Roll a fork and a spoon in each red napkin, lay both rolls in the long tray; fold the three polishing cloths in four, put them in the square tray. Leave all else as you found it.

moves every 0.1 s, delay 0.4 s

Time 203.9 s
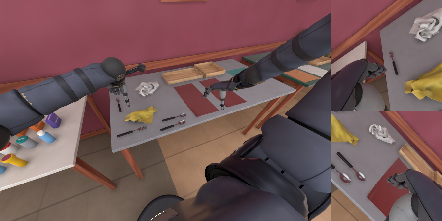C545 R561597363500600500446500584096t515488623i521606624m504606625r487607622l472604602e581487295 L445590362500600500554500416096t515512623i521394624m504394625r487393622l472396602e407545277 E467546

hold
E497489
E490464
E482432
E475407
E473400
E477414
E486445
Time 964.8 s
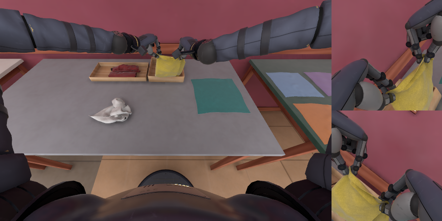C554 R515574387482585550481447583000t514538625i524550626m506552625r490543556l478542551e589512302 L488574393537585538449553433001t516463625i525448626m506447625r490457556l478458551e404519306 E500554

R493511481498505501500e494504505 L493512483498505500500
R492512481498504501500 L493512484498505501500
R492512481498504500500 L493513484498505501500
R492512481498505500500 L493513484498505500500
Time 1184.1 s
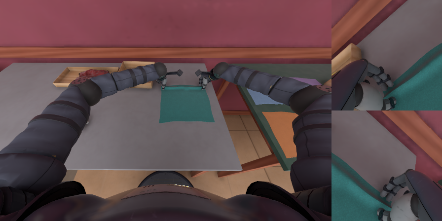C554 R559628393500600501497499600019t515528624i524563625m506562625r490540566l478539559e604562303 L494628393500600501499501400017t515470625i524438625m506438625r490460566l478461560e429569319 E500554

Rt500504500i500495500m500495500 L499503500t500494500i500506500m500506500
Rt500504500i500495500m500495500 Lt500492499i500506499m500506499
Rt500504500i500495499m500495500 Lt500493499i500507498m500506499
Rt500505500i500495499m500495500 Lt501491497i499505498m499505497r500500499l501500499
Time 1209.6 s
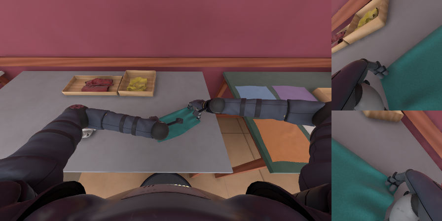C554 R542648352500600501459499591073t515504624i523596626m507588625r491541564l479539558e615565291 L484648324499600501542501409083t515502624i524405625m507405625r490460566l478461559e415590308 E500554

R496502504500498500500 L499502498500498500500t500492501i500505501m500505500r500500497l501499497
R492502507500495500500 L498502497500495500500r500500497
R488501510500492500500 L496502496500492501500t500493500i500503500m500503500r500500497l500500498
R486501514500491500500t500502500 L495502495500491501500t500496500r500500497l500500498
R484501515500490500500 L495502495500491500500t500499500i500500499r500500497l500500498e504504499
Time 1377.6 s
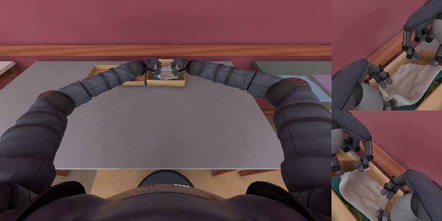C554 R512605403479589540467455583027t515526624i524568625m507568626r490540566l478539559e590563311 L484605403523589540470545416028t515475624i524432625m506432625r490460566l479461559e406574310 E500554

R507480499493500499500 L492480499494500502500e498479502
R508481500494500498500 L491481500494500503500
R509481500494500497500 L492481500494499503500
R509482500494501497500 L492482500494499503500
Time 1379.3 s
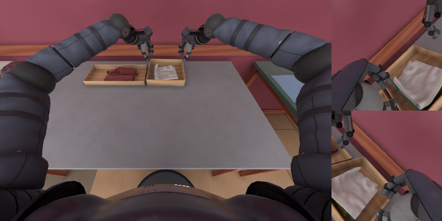C554 R522581401486598514466482592027t515526624i524568625m507568626r490540566l478539559e590538311 L474580401514598514469518407028t515475624i524432625m506432625r490460566l479461559e405550313 E500554

R514499487501502499500 L510515516509500499500t500495499i499501500m500503499r500500499l500500499
R514498488502501499500 L510515516509499499500t500499500i500502500m500501500r500499500l501500500
R514498487502501499500 L511514515509499499500t500496498i499502499m500502499
R514498487501502499500 L510514515509499499500t500501500i500501500m500500501r500500501l500500501
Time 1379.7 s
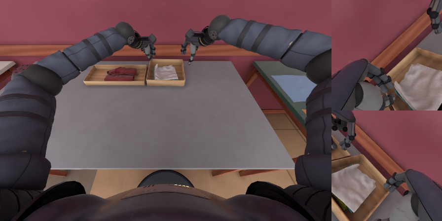C554 R527580397487598516467481593068t515505624i524589626m507589626r490540566l478539559e596536307 L478585406515596522470526408007t515464624i524442625m506442625r490460566l479461559e408554315 E500554

R514498487 L510514516509499499500
R513498487501501499500 L510515516509499499500
R514498488502502499500 L511516515508499499500
R514498488 L510517514507500499500e518515502
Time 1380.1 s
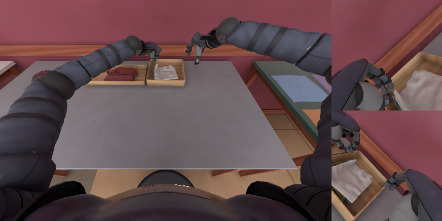C554 R533579391489598519469478593073t515503624i524590626m507590626r490540566l478539559e603536302 L483592414516592535472538412003t515461624i524443625m506444625r490459566l479461559e413560316 E500554

R514498487501501499500 L507518512506500500500e517513502
R514498487501501499500 L505521509504499500500e515513500
R514498487501502499500 L504523507
R514498487501502499500 L503524507
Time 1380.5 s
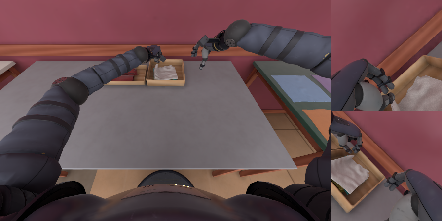C554 R540579385491597521472477593073t515503625i524590626m507590626r490540566l478539559e610536296 L487599421516587547473549417003t515462624i524443625m506444626r490460566l479461560e420567317 E500554

R513498488501501500500 L502521507
R510498491501501500500 L502517505
R506499494 L501510503
R503499497 L500505501
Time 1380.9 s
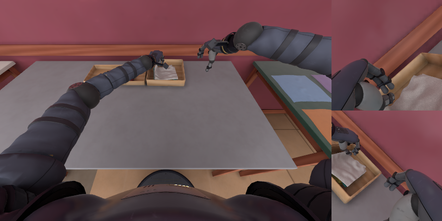C554 R546578380492597523474475593073t515503625i524590626m507590626r490540566l478539559e615537290 L490608426517584551474554420004t515462624i524443625m506444626r490460566l479461560e428572318 E500554

hold
hold
hold
L496500500
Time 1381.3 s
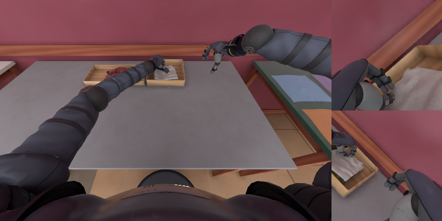C554 R550577376493597525475474593073t515503625i524590626m507590626r490540566l478539559e619537286 L491615428516584552474554420004t515462624i524443625m506444626r490460566l479461560e433576317 E500554

L493500501
R499500500 L491499501
L490499500
L489499500
L488500500
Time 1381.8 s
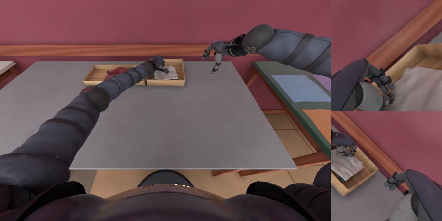C554 R551577375493597525475474593073t515503625i524590626m507590626r490540566l478539559e619537285 L490616428516584552474554420004t515462624i524443625m506444626r490460566l479461560e433576317 E500554

L489499500
L489499500
L489499500
L489500500
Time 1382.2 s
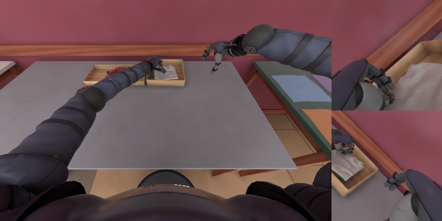C554 R551577375493597525475474593073t515503625i524590626m507590626r490540566l478539559e619537285 L486615429516584552474554420004t515462624i524443625m506444626r490460566l479461560e430576317 E500554

L488499501
L489499501
L492499501
L494499500
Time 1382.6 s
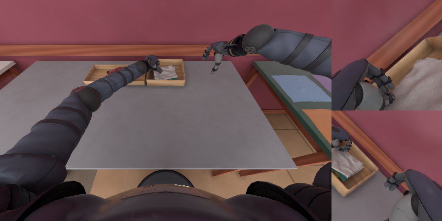C554 R551577375493597525475474593073t515503625i524590626m507590626r490540566l478539559e619537285 L481615429516584552474554420004t515462624i524443625m506444626r490460566l479461560e426575316 E500554

hold
hold
hold
L502500500
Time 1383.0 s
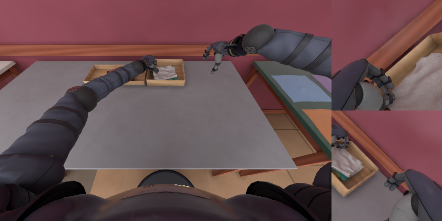C554 R551577375493597525475474593073t515503625i524590626m507590626r490540566l478539559e619537285 L477615429517584552474554420004t515462624i524443625m506444626r490460566l479461560e423574316 E500554

L504500500
L506500499
L506500499
L507501499
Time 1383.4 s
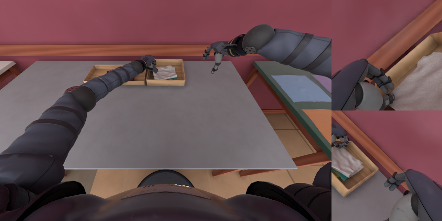C554 R551577375493597525475474593073t515503625i524590626m507590626r490540566l478539559e619537285 L476615429516584552474554420004t515462624i524443625m506444626r490460566l479461560e423574316 E500554

L506501499
L505500500
L504500500
hold
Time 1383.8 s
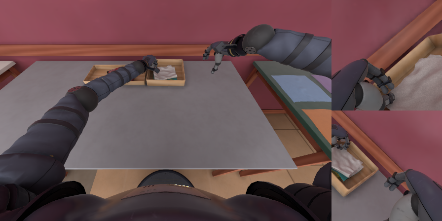C554 R551577375493597525475474593073t515503625i524590626m507590626r490540566l478539559e619537285 L479615429517584552474554420004t515462624i524443625m506444626r490460566l479461560e424575316 E500554

hold
hold
L500493499
L500485498
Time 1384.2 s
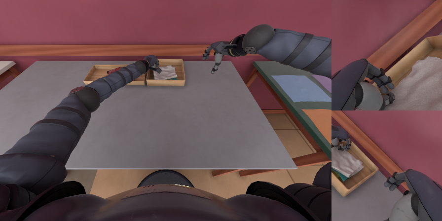C554 R551577375493597525475474593073t515503625i524590626m507590626r490540566l478539559e619537285 L481615429516584552474554420004t515462624i524443625m506444626r490460566l479461560e426575316 E500554

L500478497e490485502
L500475495499500500500
L500475492496500501500
L501477488493500502500
L501478485491500503500
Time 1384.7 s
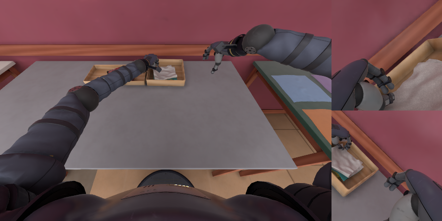C554 R551577375493597525475474593073t515503625i524590626m507590626r490540566l478539559e619537285 L481612428517584552474554420004t515462624i524443625m506444626r490460566l479461560e424574316 E500554

L502479484489501504500
L502479484489501504500
L502479483489500503500
L501480483489500503500
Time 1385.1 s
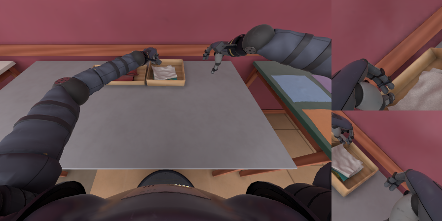C554 R551577375493597525475474593073t515503625i524590626m507590626r490540566l478539559e619538285 L481602425515587547473550417004t515462624i524443625m506444626r490460566l479461560e419565317 E500554

L501480484489500503500
L501484488491500503500
L502490492495500502500
L501496496497500501500e502491500
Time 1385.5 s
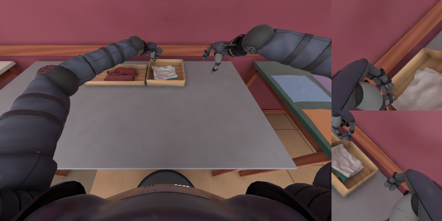C554 R551577375493597525475474593073t515503625i524590626m507590626r490540566l478539559e619537285 L481593417510594532471534411004t515462624i524443625m506444626r490460566l479461560e417555318 E500554

Re500496499 Le501495500
L500499500500500500500
hold
hold
